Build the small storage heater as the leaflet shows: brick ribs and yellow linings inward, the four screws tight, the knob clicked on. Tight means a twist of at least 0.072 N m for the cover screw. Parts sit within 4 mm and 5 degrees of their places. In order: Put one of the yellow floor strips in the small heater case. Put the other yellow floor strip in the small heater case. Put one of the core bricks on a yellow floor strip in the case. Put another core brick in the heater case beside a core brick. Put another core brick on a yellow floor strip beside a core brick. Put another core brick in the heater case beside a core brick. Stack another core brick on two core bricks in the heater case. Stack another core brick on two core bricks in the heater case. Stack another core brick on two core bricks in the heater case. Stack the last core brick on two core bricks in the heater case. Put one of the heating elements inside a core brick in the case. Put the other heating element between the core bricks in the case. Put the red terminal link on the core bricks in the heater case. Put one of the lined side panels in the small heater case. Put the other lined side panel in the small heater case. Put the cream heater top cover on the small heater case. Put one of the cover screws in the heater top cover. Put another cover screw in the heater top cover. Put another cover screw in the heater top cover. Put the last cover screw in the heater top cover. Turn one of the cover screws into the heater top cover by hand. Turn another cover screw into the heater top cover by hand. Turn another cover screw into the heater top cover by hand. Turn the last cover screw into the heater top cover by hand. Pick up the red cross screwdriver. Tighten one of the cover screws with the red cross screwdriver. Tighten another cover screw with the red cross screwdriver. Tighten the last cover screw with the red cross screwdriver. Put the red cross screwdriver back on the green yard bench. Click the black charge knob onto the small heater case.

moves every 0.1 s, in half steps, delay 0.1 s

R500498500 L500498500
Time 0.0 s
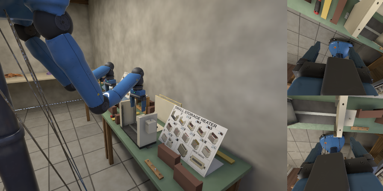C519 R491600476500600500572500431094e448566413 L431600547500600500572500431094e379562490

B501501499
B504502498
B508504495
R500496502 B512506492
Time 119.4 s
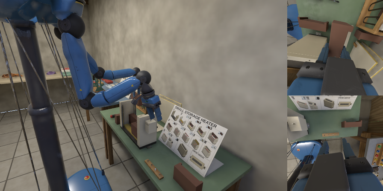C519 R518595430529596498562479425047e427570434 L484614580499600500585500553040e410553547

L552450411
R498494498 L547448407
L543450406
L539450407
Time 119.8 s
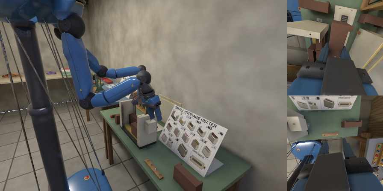C519 R518595430529596498562479425047e427570434 L496607560500600500585500553040e418549540

L526458426
L517466450
L506476477
hold
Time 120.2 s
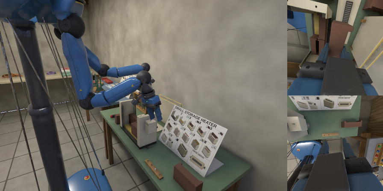C519 R519595430529596498562480425047e427570434 L503601544500600500585500553040e423546533

L496486501
hold
hold
hold
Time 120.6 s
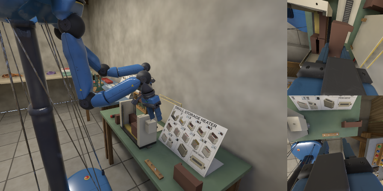C519 R518595430529596498562479425047e427570434 L503600543500600500585500553040e423546533

hold
hold
hold
L496484501
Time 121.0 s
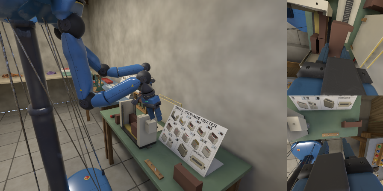C519 R518595430529596498562479425047e427570434 L503600543500600500585500553040e423546533

hold
hold
hold
L481484487
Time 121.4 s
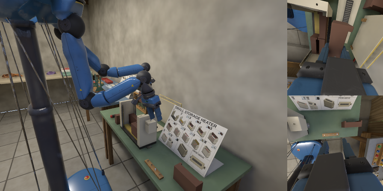C519 R518595430529596498562479425047e427570434 L503600543500600500585500553040e423546533

L463484475
L438488461
L419488450
L407488442
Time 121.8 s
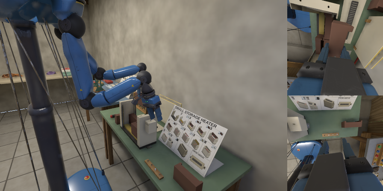C519 R519595430529596498562480425047e427570434 L493600537500600500585500553040e416552531

L412492446
L429516457
L446542472
L464560493
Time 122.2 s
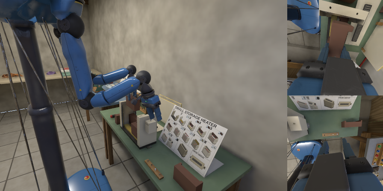C519 R518595430530596498562479425047e427570434 L475605527500600500585500553040e399562526

L475566507
L478564510
L477562508
L487558505
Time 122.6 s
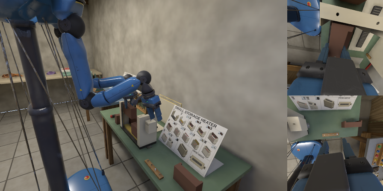C519 R519595430529596498562479425047e427570434 L470622528500600500585500553040e390566526

L492558502500498500500
L492558502
L492556502
L492552502
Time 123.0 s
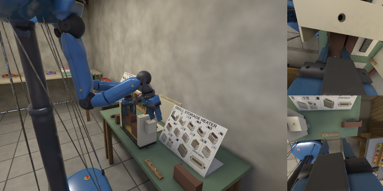C519 R519595430529596498562480424047e427570434 L470638528501600500585500552040e390566526

L492544502
L494526501
L496508499
L496496499
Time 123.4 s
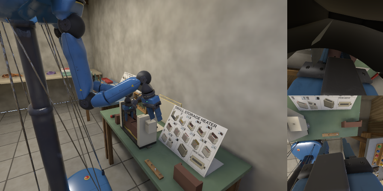C519 R519595430529596498562479425047e427570434 L470649528501600500585500553040e393565526

hold
L494488501
hold
L494496501500498502514
L494496499500498502507
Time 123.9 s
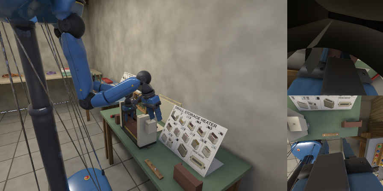C519 R518595430529596498562479425047e427570434 L470650528501600500585500553040e393564526

L494492499
hold
hold
hold
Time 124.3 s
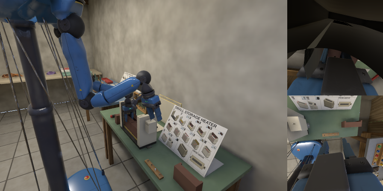C519 R518595430529596498562479425047e427570434 L470650528500600500585500553047e394564526

L498494500500500500500
L498476500
L500454500
L504430499
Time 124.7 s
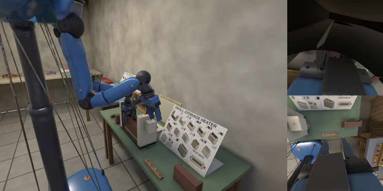C519 R518595430530596498562479425047e427570434 L469648528500600500585500553047e392565526

L506410501
L506396501
L507390503500502502505
L498390511500512502500
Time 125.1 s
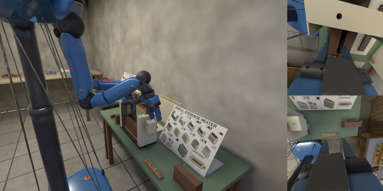C519 R518595430530596498562479425047e427570434 L470630528501600500585499553047e390566526

L488396523500524502500
L479418541500542502500
L472442556500558500504
L469466563500566500500
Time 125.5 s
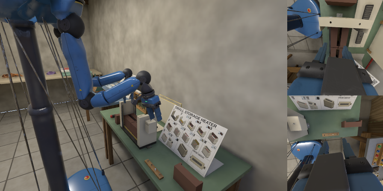C519 R518595430529596498562479425047e427570434 L468609533500600500593500536052e390566528

L472482565500568502504
L471490563500568502500
L471494559500566500504
L468498557502566500500
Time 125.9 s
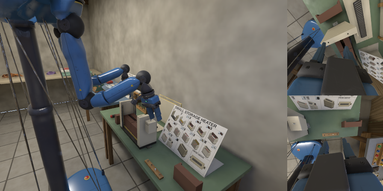C519 R518595430530596498562479425047e427570434 L462604547500600500599499486060e387567531

L466502555502568502504
L466514553500568502500
L469530553500564500500
L477556549502556500500
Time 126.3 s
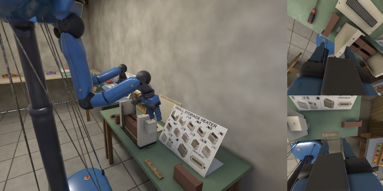C519 R518595430530596498562479425047e427570434 L455606560500600499579500439068e382568533

L485582540502546500500
L492596522500528500500
L498602509500512500505
L496604499
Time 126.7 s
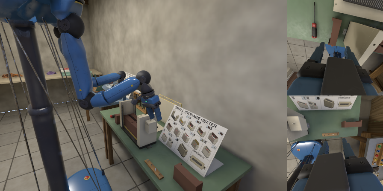C519 R518595430530596498562479425047e427570434 L451624568500600499554499416068e379568534

L491600494
L486576492502498500497
L489550494
L495524495
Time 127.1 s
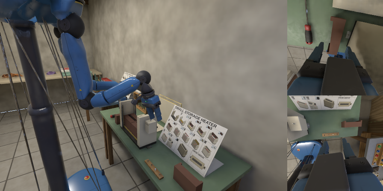C519 R518595430530596498562479425047e427570434 L449645568499600500553500415073e379568534

hold
L500494500
hold
hold
hold
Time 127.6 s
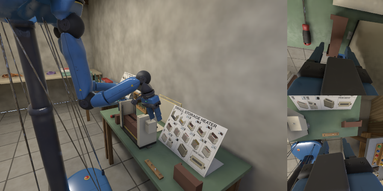C519 R518595430530596498562479425047e427570434 L448649567500600500553500415070e379568534

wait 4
L500496500
L502498502
hold
hold
hold
L511506504500502500500
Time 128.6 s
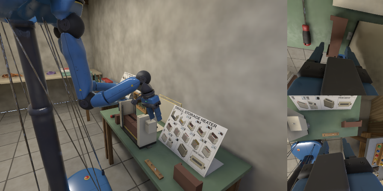C519 R518595430530596498562479425047e427570434 L449649568500600500553500415070e380568534

L520516510
L516530509
L505538505
L500528502
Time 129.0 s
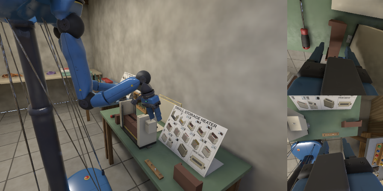C519 R518595430530596498562479425047e427570434 L452654569500600500553500415070e384567537

L500512500
L500502498
hold
hold
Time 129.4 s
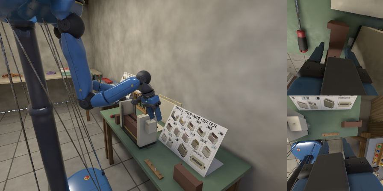C519 R518595430530596498562479425047e427570434 L452659569500600500553500415070e387566538

L500494502500500498460
L500494502500500500460
L500496500500500500460
L500496500500500500460
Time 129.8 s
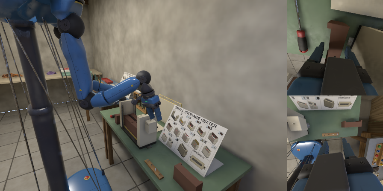C519 R518595430530596498562479425047e427570434 L452659569500600500553500415064e386566538

L500496500500500500460
L500494500500500500490
L500494500500502500490
L500486500500502500490
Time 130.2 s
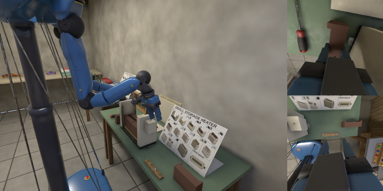C519 R518595430530596498562479425047e427570434 L452659569500600500553500415040e387566538

L500478500
L502460500
L502444500
L500438500
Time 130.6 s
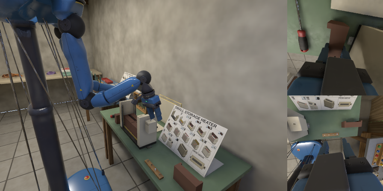C519 R518595430529596498562479425047e427570434 L452657569500600500552500415040e385566537

L500448498
L502468500
hold
L500488500
